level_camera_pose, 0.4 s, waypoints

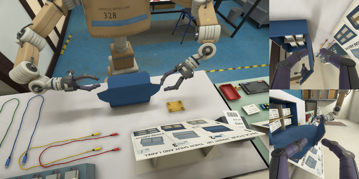R -175 457 344, 98 11 14, 11 -99 1, 31, tips 0 -23 146, 0 24 146. L 157 502 358, -67 67 -31, 30 -13 -94, 24, tips 0 21 146, 0 -20 147. Base. Camera 659, 1 83 55, 100 -1 0
R456614336598511514511401501031t500500500i500500500 L539625339433567469530487406024t500500500i500500500 B500500500

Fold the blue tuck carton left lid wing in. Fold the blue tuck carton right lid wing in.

R452617335593530520518413546030t500499500 L539625340433567469530487406025
